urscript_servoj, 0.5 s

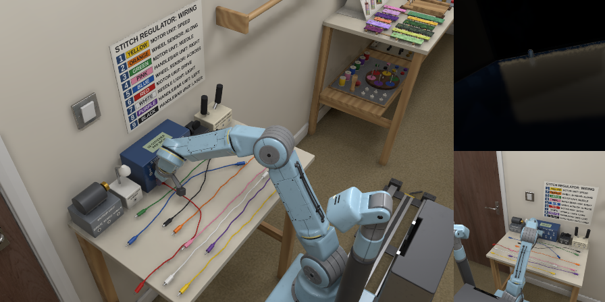R joints 10 28 28 91 -39 50 15, 650 83 886, 41 1 -91, 0 -100 -1, 12. Torso joints 310. Base. Camera -134 749 1939, 44 -59 -67, -80 -59 -1
servoj([0.1786, 0.4877, 0.4923, 1.5807, -0.6846, 0.8726, 0.2649])
rq_move(213)
set_torso([0.310])
set_base([0.000, 0.000, 0.0000])

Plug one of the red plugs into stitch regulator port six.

servoj([0.1770, 0.4810, 0.4894, 1.5803, -0.6841, 0.8810, 0.2689])
rq_move(160)
set_base([0.000, 0.000, 0.0001])
